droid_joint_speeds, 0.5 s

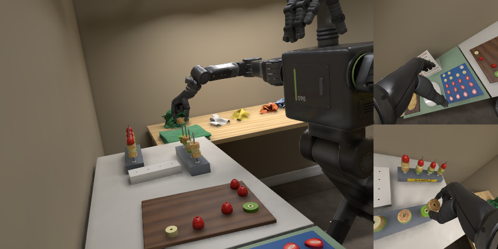R joints 88 109 -86 119 -116 64 -114, 337 -542 180, 13 13 -98, 70 -71 0, 18, tips 15 24 124, 15 69 125, 7 45 62, -10 43 56, -22 42 51. L joints 118 62 -56 104 91 -115 40, 360 327 485, 0 0 -100, -100 1 0, 96, tips 15 12 123, 21 -106 124, 4 -106 125, -13 -107 122, -28 -104 102. Torso joints 336. Base. Camera 785 761 480, -33 -91 -23, -92 37 -13

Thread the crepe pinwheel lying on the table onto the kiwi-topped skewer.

[-0.16, -0.02, -0.26, -0.03, -0.27, -0.33, 0.22, 0.97, -0.002, -0.001, 0.000, 0.001, 0.003, 0.000, 0.000, 0.000, 0.000, 0.000, 0.000, 0.000, 0.000, 0.000, 0.000, 0.00, 0.00, 0.00, 0.00, 0.00, 0.00, 0.00, 0.00, 0.000, 0.000, 0.000, 0.000, 0.000, 0.000, 0.000, 0.000, 0.000, 0.000, 0.000, 0.000, 0.000, 0.000, 0.000, 0.000, 0.000, 0.000, 0.000]
